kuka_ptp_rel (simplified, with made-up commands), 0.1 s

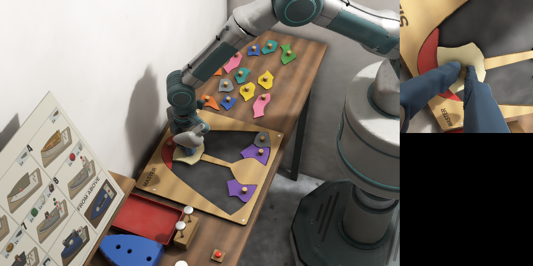R joints -31 50 89 4 43 -34, 547 325 30, -5 3 -100, -88 48 6, 13. Torso joints 173. Camera 76 1197 1336, 28 -56 -78, -92 -39 -5

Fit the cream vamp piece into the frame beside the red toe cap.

PTP_REL {A1 0.04, A2 0.12, A3 -0.04, A4 0.01, A5 -0.08, A6 -0.05}
GRIP(8.7)
